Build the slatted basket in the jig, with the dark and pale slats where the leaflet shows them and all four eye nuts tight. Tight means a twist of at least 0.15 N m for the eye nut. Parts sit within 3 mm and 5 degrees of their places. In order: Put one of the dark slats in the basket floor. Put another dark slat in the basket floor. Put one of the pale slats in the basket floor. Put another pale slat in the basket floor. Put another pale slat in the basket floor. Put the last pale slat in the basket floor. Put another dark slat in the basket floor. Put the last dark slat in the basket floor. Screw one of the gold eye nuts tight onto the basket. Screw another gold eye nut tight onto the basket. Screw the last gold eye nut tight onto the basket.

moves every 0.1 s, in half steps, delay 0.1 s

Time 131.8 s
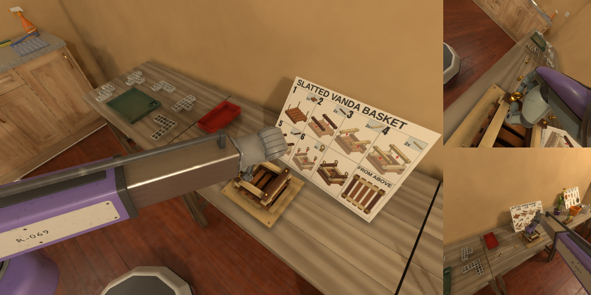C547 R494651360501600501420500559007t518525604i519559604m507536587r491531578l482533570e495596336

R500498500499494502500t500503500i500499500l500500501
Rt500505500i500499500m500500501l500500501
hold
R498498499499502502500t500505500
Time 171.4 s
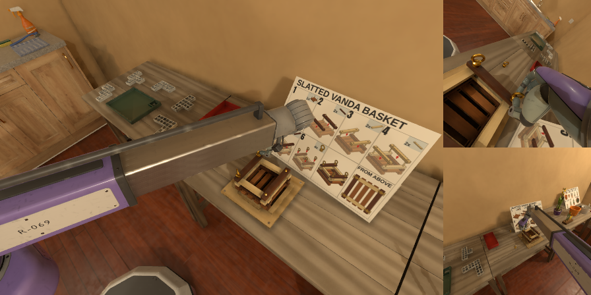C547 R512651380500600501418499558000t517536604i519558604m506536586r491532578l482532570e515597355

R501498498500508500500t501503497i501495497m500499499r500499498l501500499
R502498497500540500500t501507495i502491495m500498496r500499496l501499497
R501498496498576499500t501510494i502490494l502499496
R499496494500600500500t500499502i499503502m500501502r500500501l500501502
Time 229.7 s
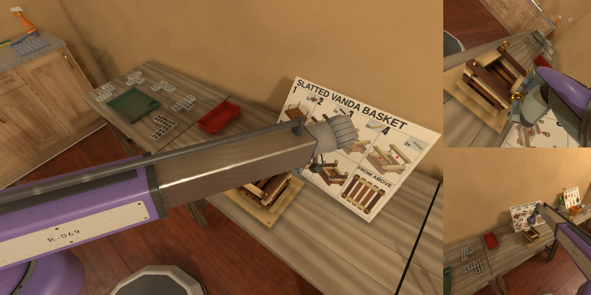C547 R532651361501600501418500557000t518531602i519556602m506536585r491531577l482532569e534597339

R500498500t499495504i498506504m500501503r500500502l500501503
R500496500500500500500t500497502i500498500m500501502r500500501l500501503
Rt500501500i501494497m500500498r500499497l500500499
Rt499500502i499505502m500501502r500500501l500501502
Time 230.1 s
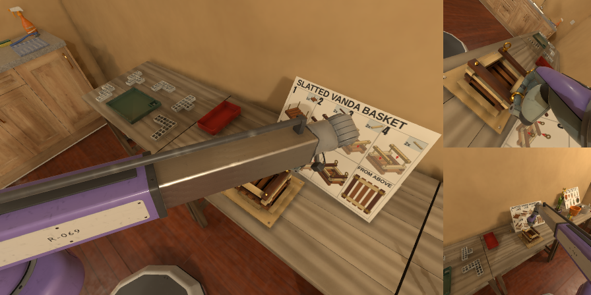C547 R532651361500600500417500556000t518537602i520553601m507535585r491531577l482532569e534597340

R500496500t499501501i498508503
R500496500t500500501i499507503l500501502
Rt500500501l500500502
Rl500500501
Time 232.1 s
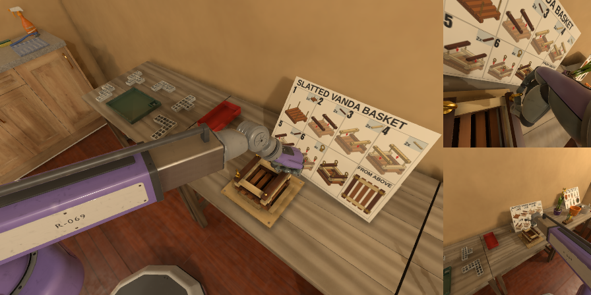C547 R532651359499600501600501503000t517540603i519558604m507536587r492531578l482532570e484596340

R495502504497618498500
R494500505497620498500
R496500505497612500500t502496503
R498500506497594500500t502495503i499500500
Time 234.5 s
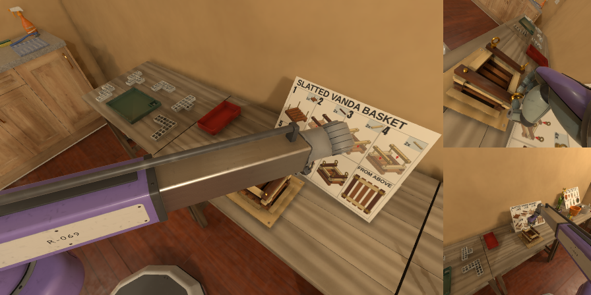C547 R532651362501600501423500563001t517531604i519559604m507536587r492531578l482532570e532597338

Rt500504500
R498498499499496502500t500504500
Rt500504500
Rt500500499i500499499
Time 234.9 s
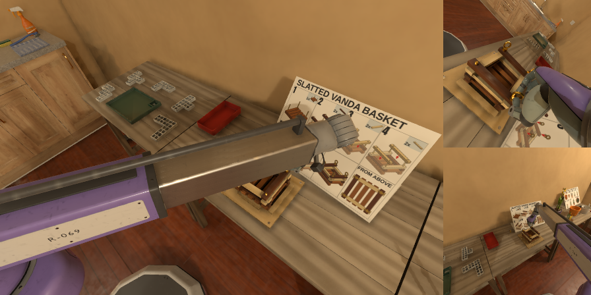C547 R532651362500600501417500556000t517536604i519558604m507536587r492531578l482532570e534597340

Rt501503497i501496497m500499497r500500497l501500498
Rt500501500i499500500m499500500r500500499l500500501
R498500499t500502500i500499500m499500500l501500500
Ri499502501m500501501r500500501l500501502
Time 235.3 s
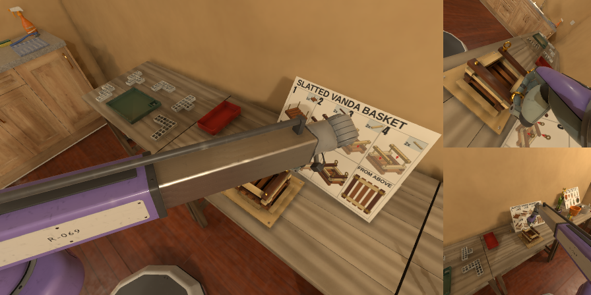C547 R532651362500600500417500556000t518538604i519556603m506536586r492531578l482532570e534597340

Rt500500501
hold
hold
R500498497500538500500
R500498497498576499500
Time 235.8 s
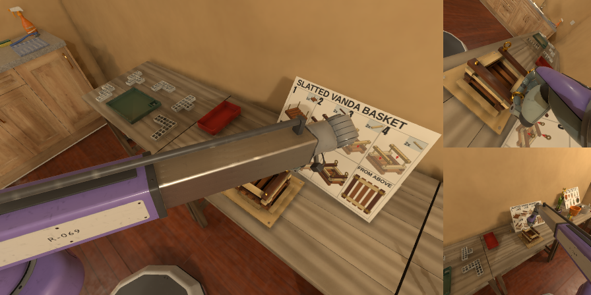C547 R532651362500600500419500558000t518538604i519557603m506537586r492531579l482533571e534597340

R499498494500600500500
R499498494500614500500
R499498494501620498500t501501499
R498498496501620498500
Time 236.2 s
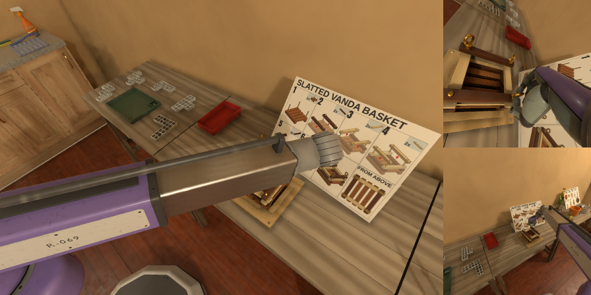C547 R533651361499600499481501598000t517537605i519558603m506537586r492531579l482533571e521597328

R498498496501620498500
R498498496500620497500
R498498496500612497500t501502499i500500501
R497498498500604497500
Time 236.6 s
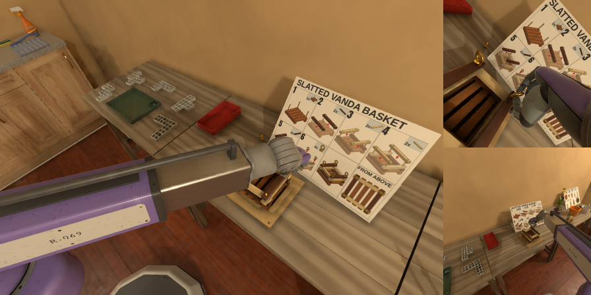C547 R532652360498600499563502578000t517537604i519558603m506537586r492531579l482533571e498596326

R496498499500600497500
R496496499500600497500t501503499
R496496499498604496500
R496498499497610498500
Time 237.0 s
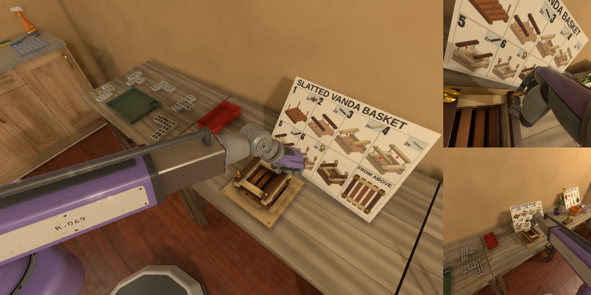C547 R532651360498600501599502515000t518538604i519558604m506537586r492531579l482533571e485596337

R496496499497616498500t500502498i500500499
R496496499497620498500
R496496502498618499500
R498496503497608500500i500499499
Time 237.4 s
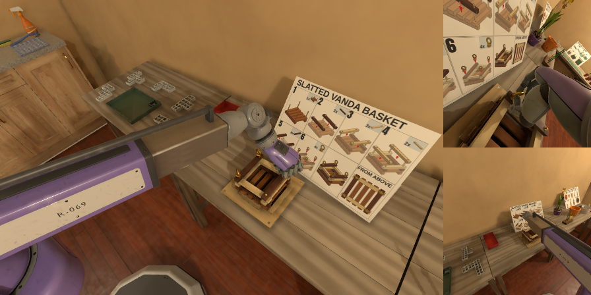C547 R531651360500600501570501428000t517538604i519559604m506537586r492531579l482533571e489597362

R499496502497576500500t500498501i499502500
R500496500497504500500t500494500i498506500
R500496497499438502500t500490500i498510501
R499498494499398502500t500489500i498511501
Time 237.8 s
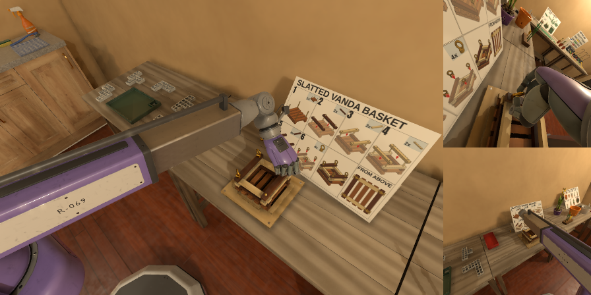C547 R531651360499600500562501421003t517533604i518565604m506537586r492531579l482533571e491597365

R502498494500384500500t500490502
R505498496501380498500t500494501m500500501
R504498498501382498500t500497500i500501500
R502498497501390498500
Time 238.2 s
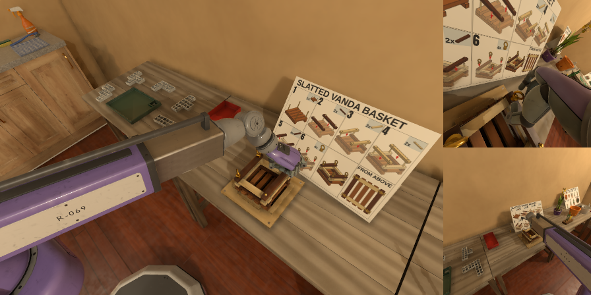C547 R531651360499600499599501485016t517524605i517572605m506537586r492531579l482533571e484596350

R502498497504398498500
R504498498504398498500
R506496499503400500500
R504498501502398501500t500503500i500497500
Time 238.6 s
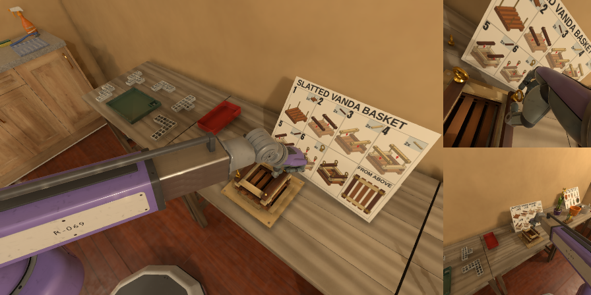C547 R532651360500600499582501557016t517523604i517572605m506536587r492531579l482533571e488596332

R503498502503388502500t500505500i500495500
R502498504504382501500
R500496503504380501500t500503500i500495500
R499496504502378501500t500498499i501495499
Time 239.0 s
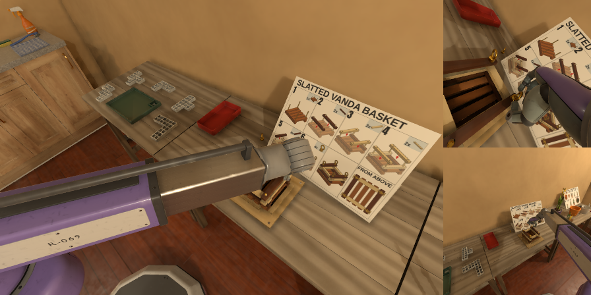C547 R532651360501600499503501600009t517527605i518567605m506536587r492531579l482533571e511596325

R499496504500380503500i501495499
R498498503500384503500t500497500i501495499
R497498500500396503500i501495499
R497498500499422504500i501495499
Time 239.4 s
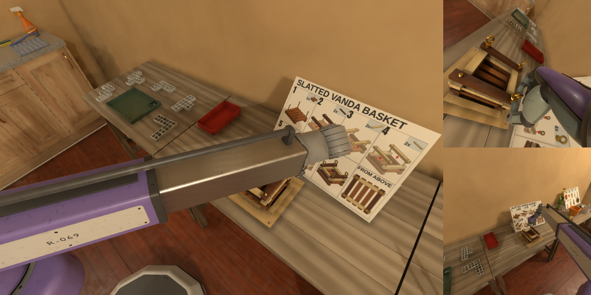C547 R532651361502600501428501570009t517525604i519561604m506536587r492531579l482533571e530597336

R498498499499460504500t500505499i500497498m500499499r500500498l501500499
Rt500501500i500499500m500500501r500500499l501500500
Rt500504500
Rt500505500m500500501
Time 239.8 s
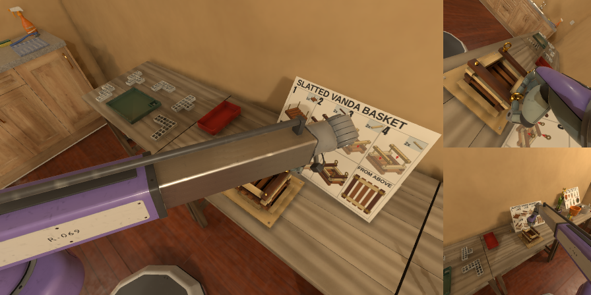C547 R532651361500600500417499556005t517527604i519558603m506536587r492531578l482532570e534597340

hold
R500498500500502500500t501505500
R500498500500530500500t501505500
R500498500498566499500t500505500
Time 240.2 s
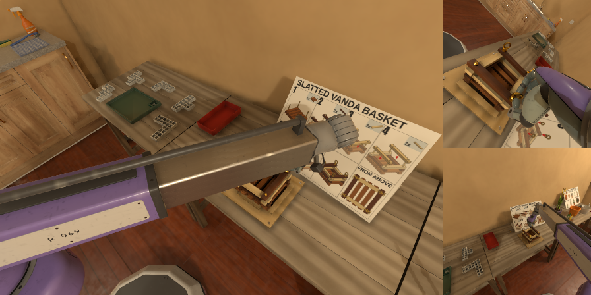C547 R532651362500600500419499558000t518533604i519558604m506536587r492531578l482532570e534597340

R500498497498594499500t500503499i500498499
R499498494501610498500t500507496i501492496m500499497r500499497l501499498
R499500494501620498500t502509495i502491495m500498496r500499496l501499496
R499500494501622498500t501505498i501494497m500498496r500499496l502499496
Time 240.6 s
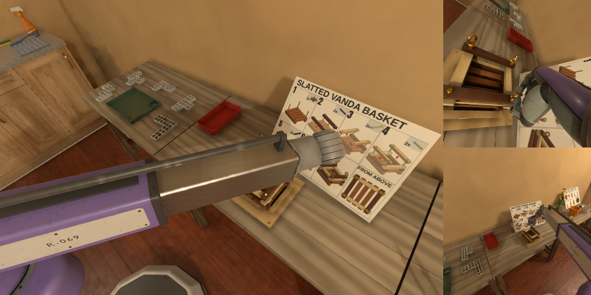C547 R533651361499600499476501597000t517539602i520555602m507535586r492531577l482532569e522597329

R497498493501622498500t501502500i500498499m500498496r500499496l502499496
R495498494500620497500t501501501i500499500m500498496r500499496l501499496
R496498495500612497500t501500501m500498496r500499496
R495498496501606496500t501498502i499504502m500499497r500499496l500500498
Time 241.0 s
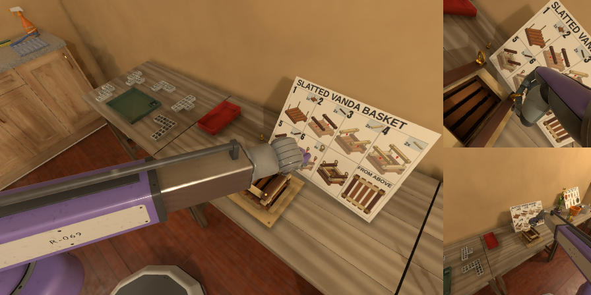C547 R533651360498600499567502574000t516542601i520552601m507533580r492529572l483530563e495596327

R494498498500602497500m500501498r500500497l500501500
R494498498500600497500i499504502m500502500r500501500l500501502
R496498499498600496500m500502502r500501502l500501504
R496500499497608498500t501498501m500501504r499501503l500501504
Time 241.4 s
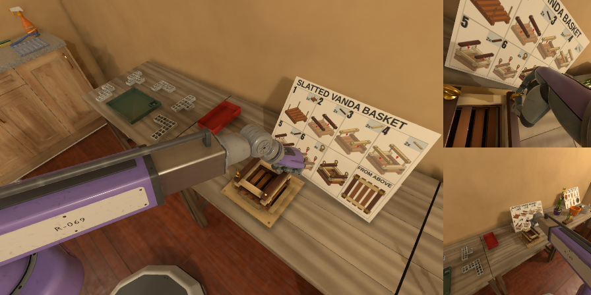C547 R531651359499600501599501510000t516541602i520555602m507534579r492530572l483531564e484596340

R497500500498618499500m500501504l500501504
R499500502497620498500i499502501m500501503r500500502
R499500502496618499500m500501502l500500503
R499498502497608500500m500501502r500500501
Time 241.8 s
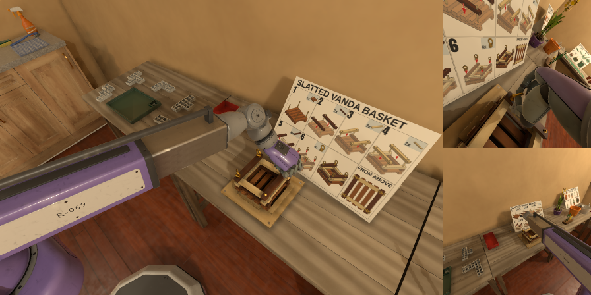C547 R531651360500600501579501439000t516540602i519555602m507535583r492531575l482532567e486596356

R499498502497586500500t502498501
R500500500497518500500t501495503i499506502r500500501l500501502
R500500497499448502500t501489503i498512503m500501502
R499500494499404502500t500486503i498515503r500501502l500501502
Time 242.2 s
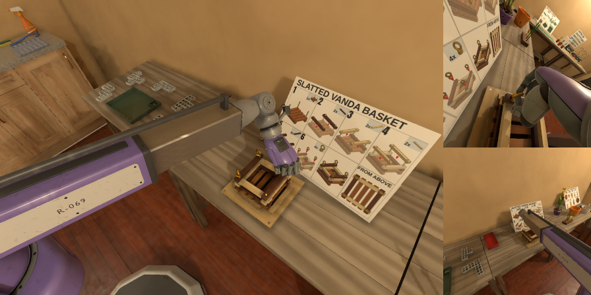C547 R531651360500600500560501420000t516536604i518561604m507536585r492531577l482532569e492597365

R501500496500388500500t500488501i499511501m499501502
R502500497501382498500t500493500i499506500
R502500497501382498500t500496499
R502498497501388498500m500500501
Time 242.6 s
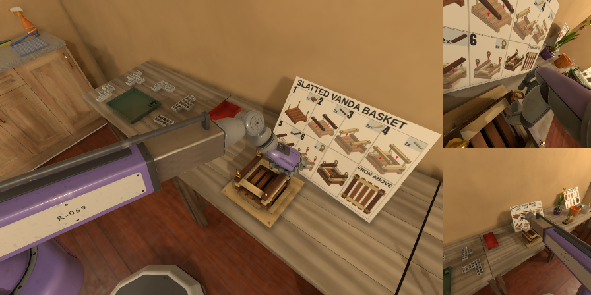C547 R531652360499600499598501481015t517524605i517572605m506537586r492532578l482532570e484596351

R503496500503396500500t500499499
R503498500503400500500
R504498498503400500500
R503498500503398500500t500502500i500498500
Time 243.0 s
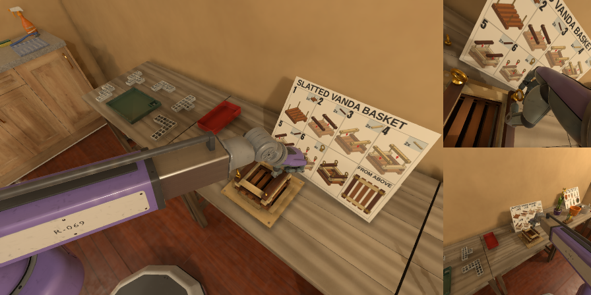C547 R532652360499600498579502561016t517523604i517572605m506536587r492532578l482532570e490596330

R503496502504390501500t501505500i501495500
R503496502504384501500
R503498502503380502500i501495500
R502498501503378502500t500502500i500495499
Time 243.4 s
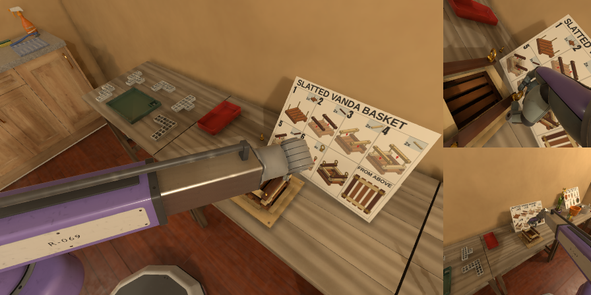C547 R532652360501600499519501598010t517527604i518568605m506536587r492532578l482532570e504596325

R500498503502378501500t500502500i500495499
R499496502500384503500t500502500i500495499
R498496503499392504500t500503500i501495499
R498498503499414504500t500503500i501495499
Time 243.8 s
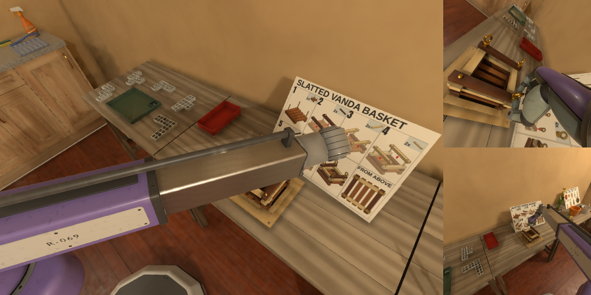C547 R533651361501600500438501578004t517530604i518562604m506536587r492532578l482532570e527597331

R499498502500452503500t500504500
Rt500504500
Rt500504500
Rt500504500
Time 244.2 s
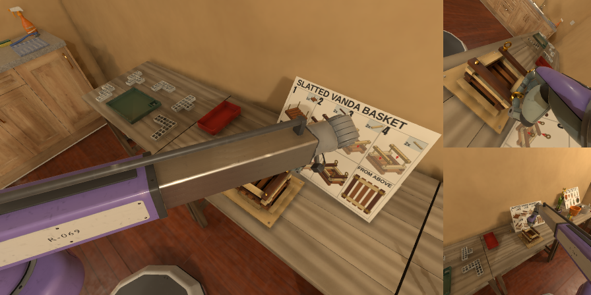C547 R532651361500600501417500556000t517534604i519558604m506536587r492532578l482532570e534597340

R498498499498510499500t500504500i500498500
R500498497498538499500t500504500i500496499
R498498496500566500500t500503500i500496499
R498496496500586500500t500500499i500500499
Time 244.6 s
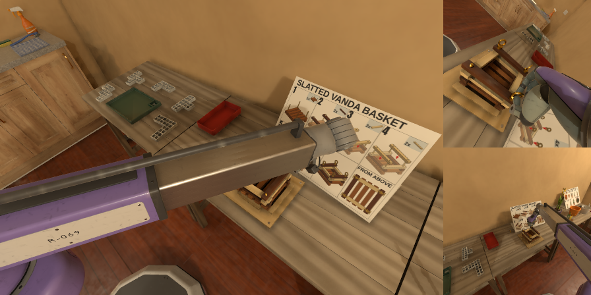C547 R533651361500600500434500575000t517538605i519555603m506536587r492532578l482532570e530597335

R501496496500596500500t502505495i501495496m500499498r500499498l501500499
R499498494501602498500t503513490i503489492m500498496r500499496l501499496
R498498496501602498500t504518487i504484489m500498496l502499496
R496498495501602498500t502515491i503487491m500498496r500499496l502499496
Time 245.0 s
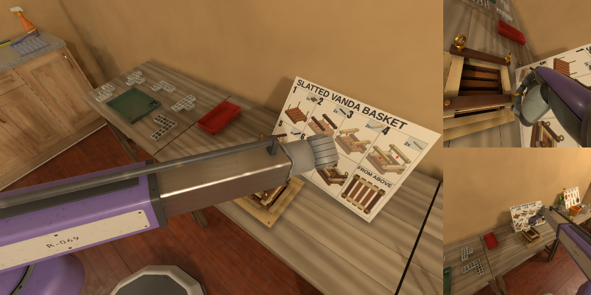C547 R533652361499600499500501600000t517542601i520551600m506534583r492531575l482532567e513597325

R495496496501598498500t503515491m500498496r500499496l502500496
R495496496501590498500t503514492m500499496r500499496l501499496
R497498498500572497500t502511493i502490493m501499496r500499496l501499496
R498498499500540497500t502508495i502492494m501499496r500499496l500500497
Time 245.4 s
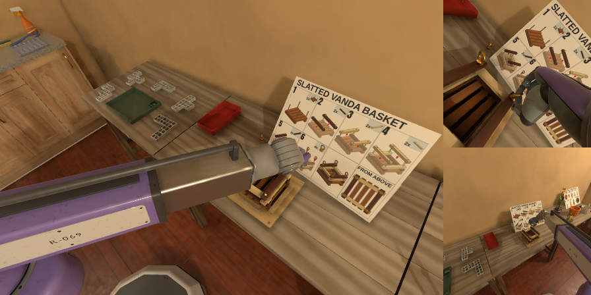C547 R532651360499600500556501583000t517543602i520551602m506533579r492530572l484531562e499596325

Rr500499496
Rm500500498r500500497l500501500
R498498499501502498500t502509494i502491493l500500501
Rm500501499r500501498
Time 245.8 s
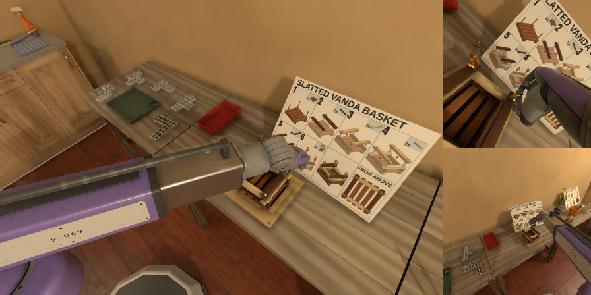C547 R532651360500600500565500576000t517543602i520551602m507532576r492529568l483531560e495596327

Rt503510493i502490492r500500498
R497500500500510500500t503511493m500500499r500500497
R498500499499538502500t503512492i502489491m500500499l501500500
R497500498499568502500m500500498
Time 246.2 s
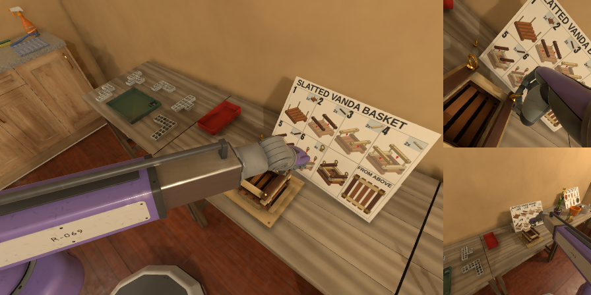C547 R532651360500600500570500572000t517544602i520551602m507533575r492529567l483531560e494596327

R496500499498588499500i502488491r499500497l501500500
R496502499498596499500t503513491i502488490l501500500
R494502501498600499500i503487490m500500499l500500499
R496502502498604499500t504514490i503487489m500500498r500500497
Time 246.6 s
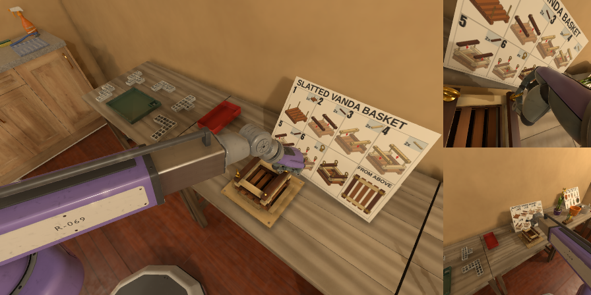C547 R532651359499600500599501517000t516544602i520551602m507533573r492529566l483531559e485596337

R499502502498606499500t504511493i502490492
R499502502497604498500t505510494i502491493m499500500l501500501
R499498502497596498500t507513492i503487489m500500502r500501500l501500502
R497496500498578499500t508511494m500500501r500501499l501500501
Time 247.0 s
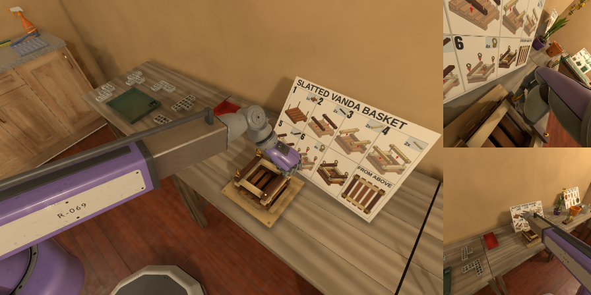C547 R531652360500600500579501439000t512548599i521548600m507533572r492529565l483531558e487597359

R498496499498546499500t508512494m500500499
Rt508512493r499500497l501500499
R498498499499504502500m500500498
hold
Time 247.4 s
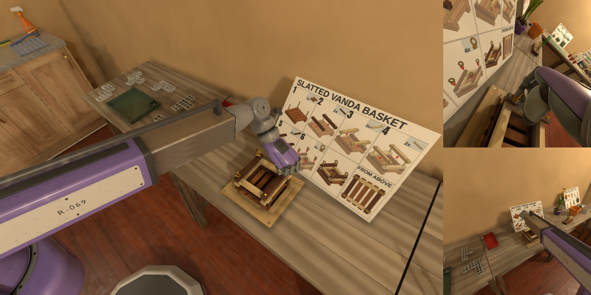C547 R531652360500600500566500425000t512549599i521547600m507533571r492529564l483531557e491597364

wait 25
Rt509513492m500499499
Rt508512492i502490491l500501500
R498498499501480498500t504506497i501495496m500500499r500500499l501500500
R498498496501446498500t500499500i500501500m500501501r500500501l500499500
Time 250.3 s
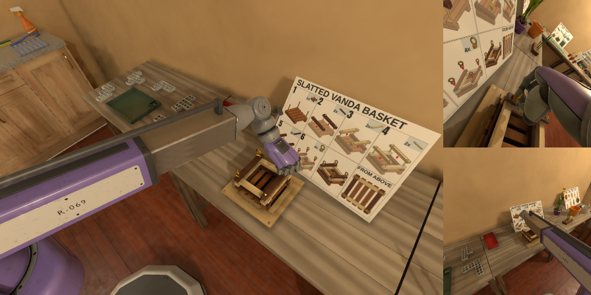C547 R531652360499600500567500425000t512549599i521547600m507532570r492529564l482531557e491597364

R499498494500422500500r500500501l500499500
R499500494500410500500t500499500
R499500494501408498500t500500499i500501500r500500499
R499498494501410498500t501501499i500499500
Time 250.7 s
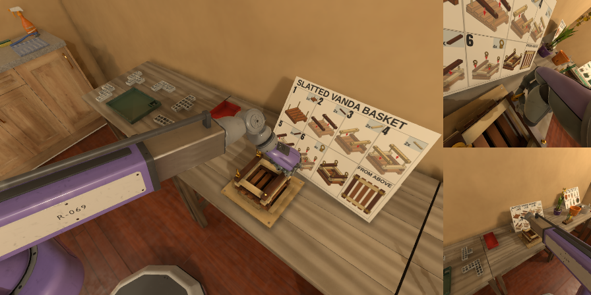C547 R531652360499600499597501474000t511546600i521549601m507533571r492529565l482530557e484597352

R501498496501438498500t501499499i500501501
R501500496501470498500t503494501i499506502m500500505r500500503l500501504
Rt505487502i497512503m499501510r500501507l501501505
Rt504485503i497514503m499502511r500501506l500501509
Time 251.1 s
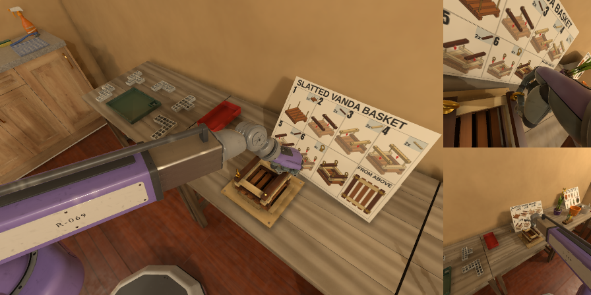C547 R532652359500600499599500511000t513539601i520555602m507533576r492529567l482531559e483597340

Rt503487503i496518504m500501507l500501505
Rt501491503i498510501m500501505r499501503
Rt501496501i499504500m500501503r499501503l501500505
Rt501500500i500499500m500501503l501500505
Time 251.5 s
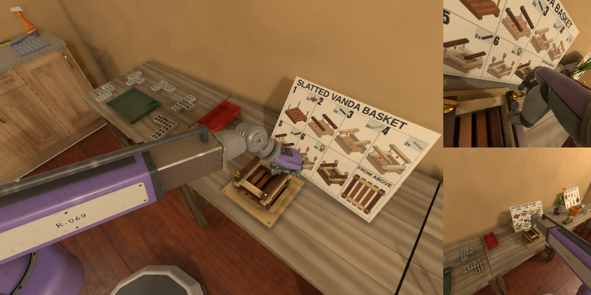C547 R532652359500600500599500511012t516525605i517571606m507535584r492531572l482531564e483597340

R500492500t501501499m500501502r500501503
R498482499m500501502r500500503l500502503
R495470506t500502499i500498499
R490462517500502500500t501500500i500499500l500501502
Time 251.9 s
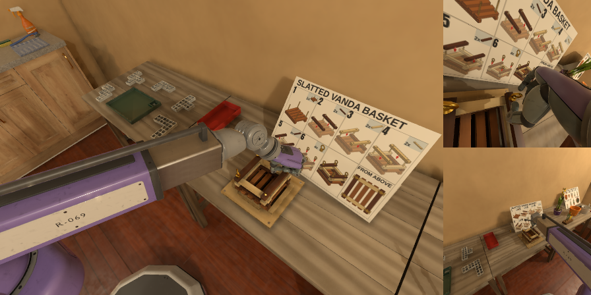C547 R531648360500600500599500511011t517526604i517569605m507536586r491531577l482532570e483594341

R477464542500506500500t500501500i500498499
R461476571500510500500i500499500
R452488586500512500500i500500499
R452492591500514500500i500501500
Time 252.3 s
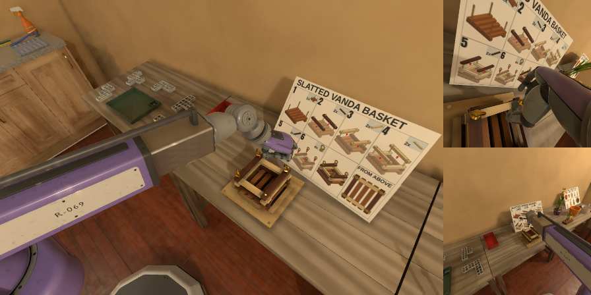C547 R524643373500600500600500504010t517527604i518568605m507536587r491531578l482532570e477590353

R453496592500514500500
R456500589500512500500
R457502590500512500500
R460502592502512501500
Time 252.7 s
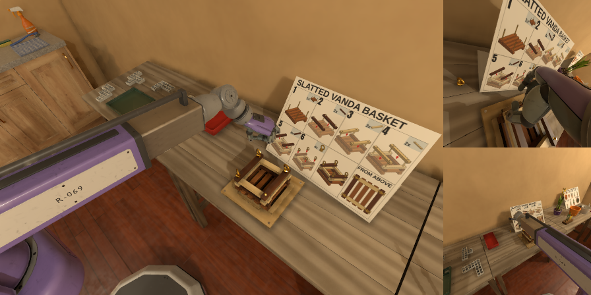C547 R514643392500600499600500494010t517527604i518569605m507536587r491531578l482532570e469590373

R470512592502512501500
R487530587500510500500
R509550576500506500500
R527566562
